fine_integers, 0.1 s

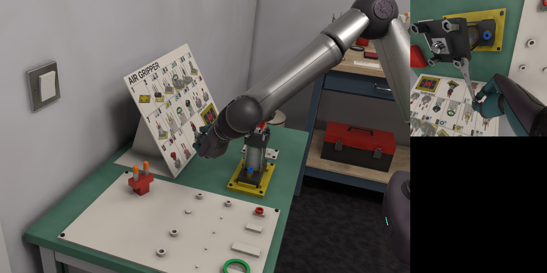R 633 -6 118, 75 -65 -12, -10 7 -99, 0, tips 17 38 124, 17 51 126, 7 45 63, -10 43 56, -22 42 51. Base. Camera 344 882 588, 27 -85 -46, -94 -33 6
63346,-618,11827,-8511,18298,-16278,0,1651,3776,12429,1744,5102,12559,663,4486,6258,-984,4278,5619,-2183,4200,5101,0,0,0

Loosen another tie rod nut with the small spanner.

62836,1601,11852,-9765,17110,-15240,0,1648,5161,11936,1889,3893,12146,661,4488,6250,-990,4267,5680,-2126,4133,5173,2,5,4
